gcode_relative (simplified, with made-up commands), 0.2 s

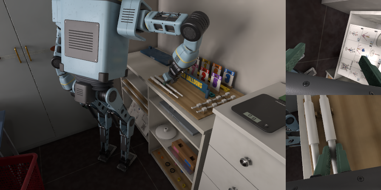R 161 -380 806, 31 48 -82, 84 -55 0, 13. L 132 298 441, 55 -22 -80, 66 -48 58, 110. Base. Camera -876 -774 1435, 73 40 -55, 47 -88 -3

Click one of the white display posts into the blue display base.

T1 G91 G1 X0.0 Y-0.1 Z2.9 A0.0 B0.0 C0.0 S0.0
